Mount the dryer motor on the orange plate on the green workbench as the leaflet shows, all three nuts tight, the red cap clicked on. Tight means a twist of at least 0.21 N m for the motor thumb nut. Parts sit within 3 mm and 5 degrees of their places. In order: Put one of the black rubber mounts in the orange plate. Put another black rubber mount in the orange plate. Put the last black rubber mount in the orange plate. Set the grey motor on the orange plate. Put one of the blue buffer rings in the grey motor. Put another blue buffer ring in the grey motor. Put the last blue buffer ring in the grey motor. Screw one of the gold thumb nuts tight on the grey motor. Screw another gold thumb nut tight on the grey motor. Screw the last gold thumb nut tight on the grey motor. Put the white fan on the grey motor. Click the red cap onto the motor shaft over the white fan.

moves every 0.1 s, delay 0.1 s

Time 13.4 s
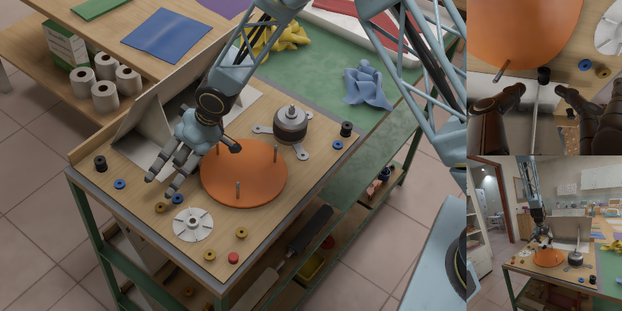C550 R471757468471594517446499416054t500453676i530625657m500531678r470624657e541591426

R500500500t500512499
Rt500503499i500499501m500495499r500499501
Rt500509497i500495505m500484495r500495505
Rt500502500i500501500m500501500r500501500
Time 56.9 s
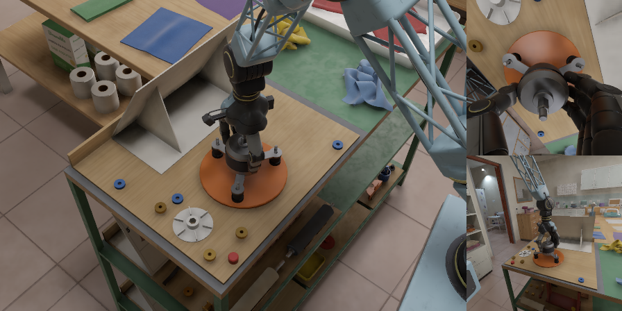C550 R505749466500600501466499594086t500443676i530545678m500552679r470542678e533584408

R500482500t500497500i500503500m500503500r500504500
R500471500t500494500i500507500m500506500r500508500
R500464500t500490500i500514500m500509500r500514500
R500462500i500514500m500509500r500516500
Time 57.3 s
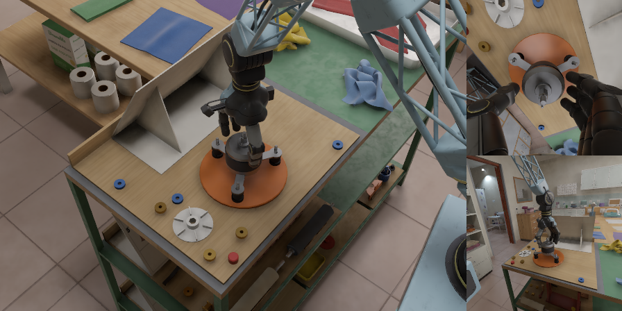C550 R504740466500600500466499594095t500438676i530550678m500557678r470548678e536580404

R500465501t500495500m500505500r500512500
R499474500t500499500m500501500r500507500
R501483500t500502500
hold
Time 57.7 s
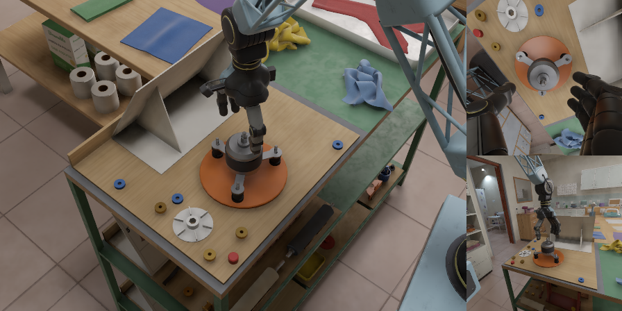C550 R505727466500600500466499594108t500432676i530562678m500563678r470562678e542573397

R500498500t500502500
hold
hold
Ri500501500r500501500
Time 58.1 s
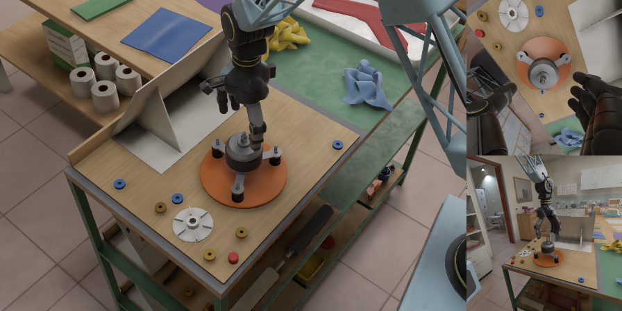C550 R505726466500600500466500594105t500434676i530562678m500563678r470563678e542572397

Rt500496501i500510500m500504500r500509500
Rt500490503i500525497m500513502r500527497
Rt500481502i500546489m500520501r500544490
Rt500477500i500547484m500520500r500548483
Ri500534484m500515498r500536482
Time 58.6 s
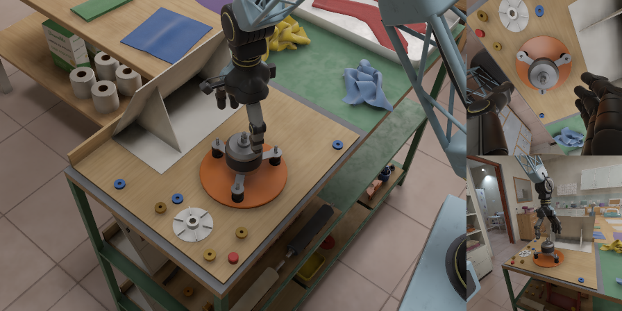C550 R505726466500600500466500594127t500425678i530586676m500575680r470587676e542572397

Rt500490498i500517489r500520487
Rt500496498i500510492m500504499r500509493
hold
R502500500t500500499m500498500
